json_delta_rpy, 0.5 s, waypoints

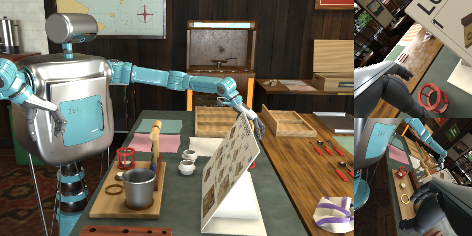R 377 -299 263, 0 0 -100, 17 99 0, 50, tips 16 14 125, 21 80 126, 4 79 125. L 679 427 137, 0 -1 -100, -95 -30 0, 96, tips 15 9 124, 21 -103 125, 4 -103 125. Base. Camera 1290 -779 601, -61 74 -28, 77 64 1

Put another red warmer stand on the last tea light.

{"right": {"position": {"x": -0.1, "y": 0.1, "z": 0.1}, "thumb": {"thumb_x": 0.1, "thumb_y": 0.1, "thumb_z": 0.0}, "middle": {"middle_x": 0.1, "middle_y": -0.2, "middle_z": -0.1}}, "left": {"position": {"x": 5.7, "y": -1.8, "z": -39.5}, "rotation": {"roll": 0.0, "pitch": -0.2, "yaw": 0.0}, "thumb": {"thumb_x": 0.1, "thumb_y": 0.1, "thumb_z": 0.2}, "index": {"index_x": -0.1, "index_y": 0.0, "index_z": 0.3}, "middle": {"middle_x": 0.0, "middle_y": -0.2, "middle_z": 0.0}}}
